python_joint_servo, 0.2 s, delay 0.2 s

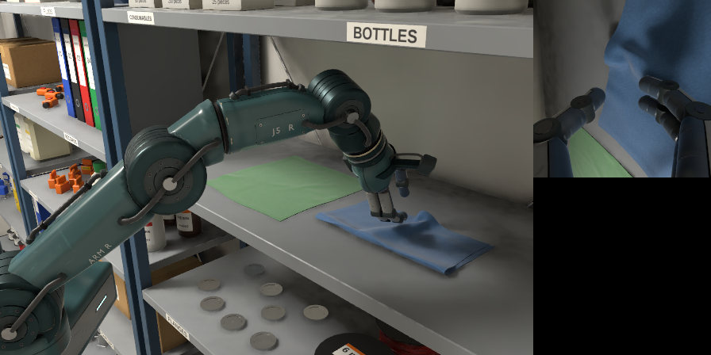R joints 45 -67 45 39 15 62 139, 641 155 1337, 43 43 -79, -35 -73 -58, 27, tips 0 -21 122, 10 20 123, -10 20 123. Torso joints 897. Camera 522 -591 1666, -10 93 -36, 99 10 -4
arm.servo_j([0.785, -1.176, 0.781, 0.677, 0.263, 1.077, 2.418])
arm.gripper.move(0.027)
arm.move_thumb(0.000, -0.021, 0.122)
arm.move_index(0.010, 0.020, 0.123)
arm.move_middle(-0.010, 0.020, 0.123)
torso.move(0.897)

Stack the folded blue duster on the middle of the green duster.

arm.servo_j([1.119, -1.519, 0.760, 0.731, 0.351, 0.913, 1.481])
arm.gripper.move(0.039)
arm.move_thumb(0.000, -0.028, 0.122)
arm.move_index(0.010, 0.027, 0.123)
arm.move_middle(-0.010, 0.027, 0.123)
